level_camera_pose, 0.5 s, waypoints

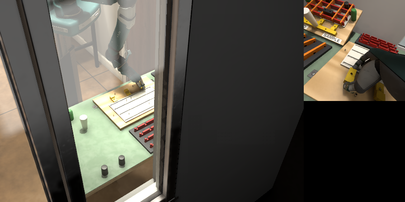R -51 1234 1547, 34 91 25, 60 0 -80, 29, tips 15 15 124, 15 75 125, 6 44 69. Base. Camera 1257, 1 66 75, 100 -1 0
R487809637534591525560500420029t500500500i500500500m500500500 B500500500

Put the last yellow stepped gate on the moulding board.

R487809637534591525560500420030t500498500i500502500m500500501
